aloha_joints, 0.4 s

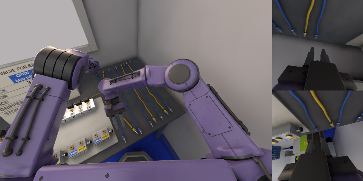R joints 108 -15 53 76 11 -105 78, 299 78 949, -66 -22 -72, 32 -95 0, 25. L joints 120 -15 -17 76 -14 -11 -123, 721 307 963, 61 31 -73, -45 89 0, 25. Torso joints 781. Base. Camera 124 -1 1488, 60 -2 -80, -3 -100 0
[2.093, -0.265, -0.303, 1.327, -0.251, -0.193, -2.144, 0.27, 1.889, -0.257, 0.927, 1.322, 0.188, -1.829, 1.355, 0.27, 0.781, 0.000, 0.000, 0.000]

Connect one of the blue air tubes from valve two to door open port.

[1.920, -0.303, -0.390, 1.240, -0.266, -0.076, -2.122, 0.27, 1.759, -0.272, 0.924, 1.258, 0.086, -1.817, 1.359, 0.27, 0.781, 0.000, 0.000, 0.000]
